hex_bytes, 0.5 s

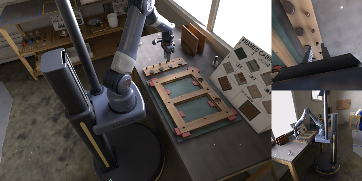R 137 786 993, 0 100 -1, -31 1 95, 30. Base. Camera 846, -8 74 67, 99 10 0

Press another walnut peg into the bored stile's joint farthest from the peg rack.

81381E836800800800B94800800800
